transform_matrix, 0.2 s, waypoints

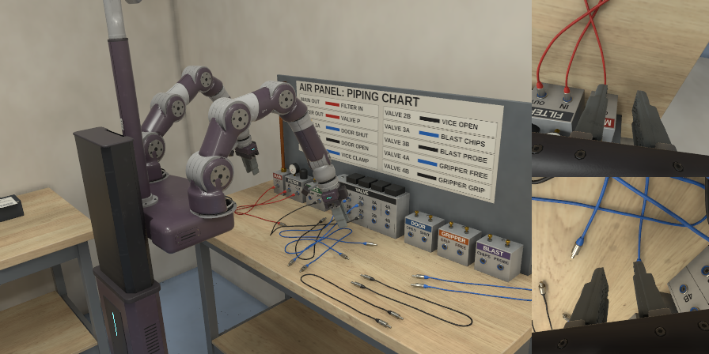R 499 -274 98, 19 -27 -94, 84 55 1, 32. L 561 277 136, 25 -1 -97, 1 100 0, 32. Base. Camera -624 -1283 802, 59 73 -34, 76 -64 -6
right matrix: -0.512 0.837 0.193 0.499 0.792 0.547 -0.272 -0.274 -0.333 0.013 -0.943 0.098; gripper: 0.032
left matrix: -0.969 0.011 0.248 0.561 0.010 1.000 -0.005 0.277 -0.248 -0.002 -0.969 0.136; gripper: 0.032
base: 0.000 0.000 0.000

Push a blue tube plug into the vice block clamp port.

right matrix: -0.295 0.948 0.117 0.462 0.889 0.317 -0.330 -0.292 -0.350 0.006 -0.937 0.082
